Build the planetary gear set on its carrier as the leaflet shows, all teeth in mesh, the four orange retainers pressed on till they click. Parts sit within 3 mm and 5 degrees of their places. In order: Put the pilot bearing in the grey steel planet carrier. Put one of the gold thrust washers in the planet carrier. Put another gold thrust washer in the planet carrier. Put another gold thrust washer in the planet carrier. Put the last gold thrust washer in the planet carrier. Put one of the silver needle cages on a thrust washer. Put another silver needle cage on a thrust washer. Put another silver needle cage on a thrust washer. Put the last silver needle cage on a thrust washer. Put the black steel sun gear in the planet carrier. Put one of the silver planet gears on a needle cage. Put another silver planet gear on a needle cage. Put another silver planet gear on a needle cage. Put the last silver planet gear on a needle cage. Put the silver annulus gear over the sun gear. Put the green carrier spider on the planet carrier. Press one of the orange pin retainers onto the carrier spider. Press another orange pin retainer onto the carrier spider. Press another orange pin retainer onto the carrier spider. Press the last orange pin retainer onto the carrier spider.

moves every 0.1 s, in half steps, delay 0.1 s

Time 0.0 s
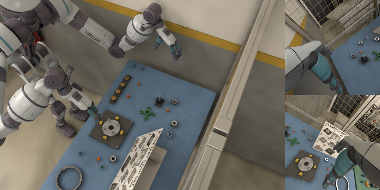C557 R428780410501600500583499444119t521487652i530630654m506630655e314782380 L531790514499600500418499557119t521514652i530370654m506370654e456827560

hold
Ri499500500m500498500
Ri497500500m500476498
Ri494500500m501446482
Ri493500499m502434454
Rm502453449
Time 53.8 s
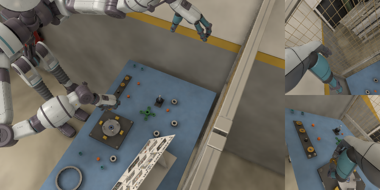C557 R447843447500600499599500516011t524535633i526577635m509555579e322801387 L546693453515598510410509543119t521514652i530370654m506370654e465716530

R477484396500502500500
R481486404500502500500
R483494422500504502500
R487500438
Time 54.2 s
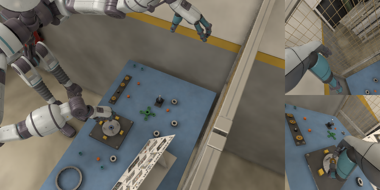C557 R442840427500600500599500515011t524535633i526577635m509556578e309794383 L545694453515598510410509543119t521514652i530370654m506370654e465717530

R492508462500502500500
R496514480
R498512494
hold
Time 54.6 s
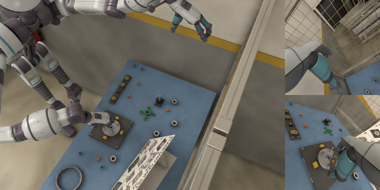C557 R440841420500600500599500513011t524535633i526577635m509556579e305792383 L546694453515598510410509543119t521514652i530370654m506370654e465717530

hold
hold
R500504502
R500508502
R500512504
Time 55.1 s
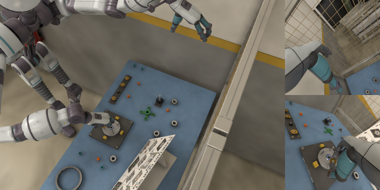C557 R440842420500600500599500513011t524535633i526577635m509556578e304792383 L546694453515598510410509543119t521514652i530370654m506370654e465717530

R500512502
R500512502
R500510500
R500510500
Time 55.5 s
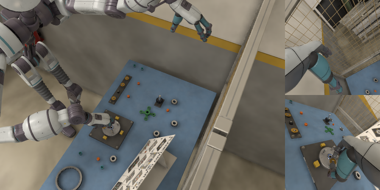C557 R440844420500600500599500513011t524535633i526577635m509556578e304794383 L546694453515598510410509543119t521514652i530370654m506370654e465717530

R500510500
R500512500
R500516500
R500518500e500500500
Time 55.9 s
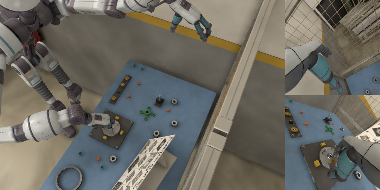C557 R440846420500600500599500513011t524535633i526577635m509556578e304794383 L545694453515598510410509543119t521514652i530370654m506370654e465717530

R500518500
R500512500t501503499i501495498
R498512500t500501500i500497499
R498512500m500500502
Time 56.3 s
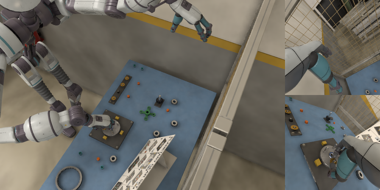C557 R440849420500600500599500513010t524536633i526576635m509556578e304795383 L546694453515598510410509543119t521514652i530370654m506370654e465717530

R500512500i500498499m500499503
R500512500i500497499m500499503
R500512500
R500510500m500500502
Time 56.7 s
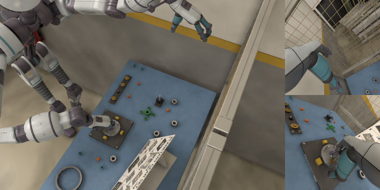C557 R440851420500600500599500513010t524535634i526576635m509555582e304795384 L546694453515598510410509543119t521514652i530370654m506370654e465717530

R500510500i500498499
hold
R500504500
hold
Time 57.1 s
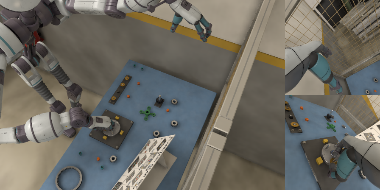C557 R440853420500600500599500513010t524535634i526576635m509555583e304796384 L546694453515598510410509543119t521514652i530370654m506370654e465717530

hold
hold
R498498500t500500499i500499500
Rt500499500i500501500
hold
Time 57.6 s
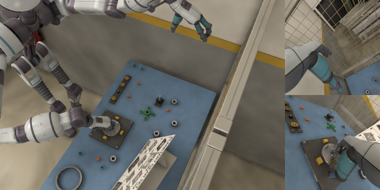C557 R440853420500600500599500513010t524535633i526577635m509555583e304796384 L546694453515598510410509543119t521514652i530370654m506370654e465717530

Rt500499500
R500498500t500498500i500501500
R500488500t500497500i499503500
R502472500t500494500i499509500m500500502
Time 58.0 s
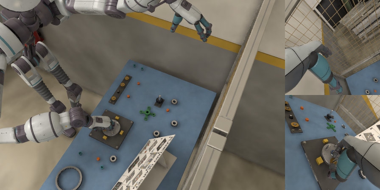C557 R440853420500600500599500513012t524534633i526578635m509555583e304796384 L546694453515598510410509543119t521514652i530370654m506370654e465717530

R502450500t500496500m500500506
R502438506t500499500m500500507
R506442538500498500500m500500506
R513458572500494500500t500499500i499502500m500500504e540496500
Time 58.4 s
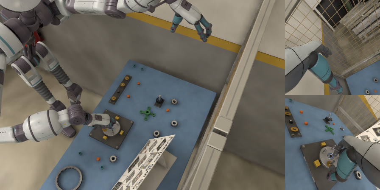C557 R440844420500600500599500513021t524529633i525586635m509554589e304793383 L546694453515598510410509543119t521514652i530370654m506370654e465717530

R517480598500490502500e554508505
R519492606500488502500i500502500
R519502608500486502500
R519506606500486500500
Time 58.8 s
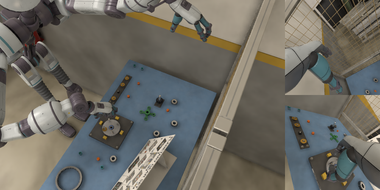C557 R443839438500600500598500519023t524528633i525588635m509554592e314795384 L546694453515598510410509543119t521514652i530370654m506370654e465717530

R517512604502488500500
R517520604502488500500e562530525
R517524596500488500500
R515522586500486500500
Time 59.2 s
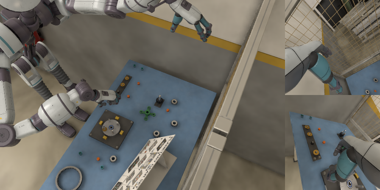C557 R447841459499600500596501527023t524528633i525589635m509554592e327801388 L546694453515598510410509543119t521514652i530370654m506370654e465717529

R511524570500488500500
R509522552500490498500
R506522532500492498500
R502520516502494500500
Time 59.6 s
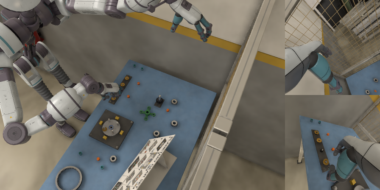C557 R450846473500600499594501535023t524528633i525589635m509554592e336806393 L546694453515598510410509543119t521514652i530370654m506370654e465717530

R500512506502496500500
hold
hold
R498510502
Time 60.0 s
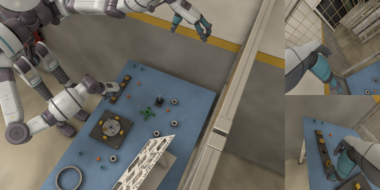C557 R450848475500600500592500538023t524528633i525589635m509554592e337808394 L546694453515598510410509543119t521514652i530370654m506370654e465717530

R498522502
R498532502
R500534500t500502500i500498500
R500526500t500505500i500495500
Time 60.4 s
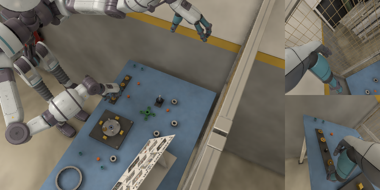C557 R450852476500600500592500538023t524528633i525589635m509554592e336809395 L546694453515598510410509543119t521514652i530370654m506370654e465717530

R500518500
Ri501495500
Ri501495500
Rt500501500i500495500
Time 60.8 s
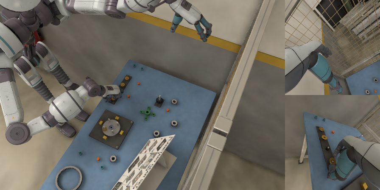C557 R450856476500600500592500538016t524533633i525584635m509554592e335811396 L546694453515598510410509543119t521514652i530370654m506370654e465717530

Rt500502500i500495500
Rt500503500i500495500
Rt500504500i500495500
Rt500504500i500498500
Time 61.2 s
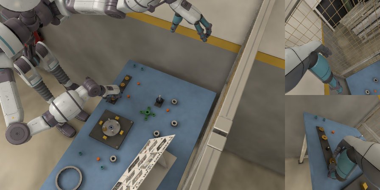C557 R450856476500600500592500538011t524535634i526577635m509554592e335811396 L546694453515598510410509543119t521514652i530370654m506370654e465717530

Rt500500499i500498499
R498496500t501502498i501496498m500500498
R500490500t501504497i501494497m500499496e502490494
R500478496
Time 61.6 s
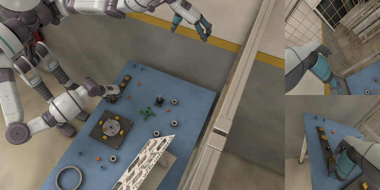C557 R450856476500600500592500538010t524536633i526577636m509554592e335811396 L546694453515598510410509543119t521514652i530370654m506370654e465717530

R498470488500502500500t500506498i501493497m500500496
R496466466500504500500m500500496
R497466444500504500500m500500496
R495468418500504500500t501506498m500500496
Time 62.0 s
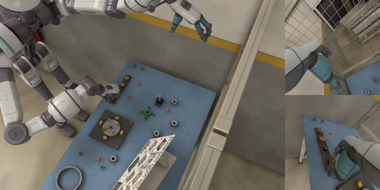C557 R449850473500600500593500537010t524536633i526577636m509554587e334808393 L546694453515598510410509543119t521514652i530370654m506370654e465717530

R495474404500504500500
R493474396500504500500m500500496e448458469
R495474396500504500500e450458471
R495474404500506500500e456462477
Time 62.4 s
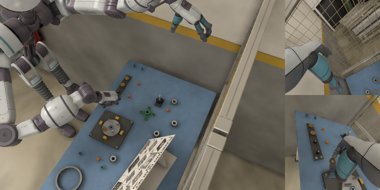C557 R448845455500600500594500534010t524535634i526577636m509554582e325801388 L546694453515598510410509543119t521514652i530370654m506370654e465717530

R495480414m500501498
R495484428500504500500
R497496442500504500500
R498506462
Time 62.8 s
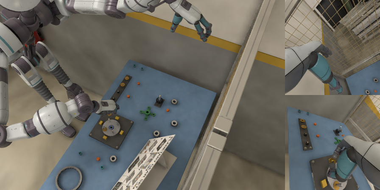C557 R447840438500600500595500532010t524535634i526577636m509555579e317794384 L546694453515598510410509543119t521514652i530370654m506370654e465717530

R500512482498502500500
R500510494
hold
hold
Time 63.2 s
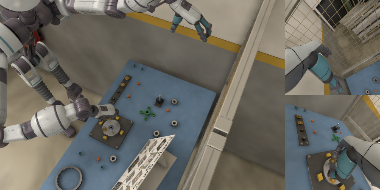C557 R446842432500600500595500530010t524535634i526577636m509555579e315794384 L546694453515598510410509543119t521514652i530370654m506370654e465717530

hold
hold
R500504500
R500510500502500502500
R500514500
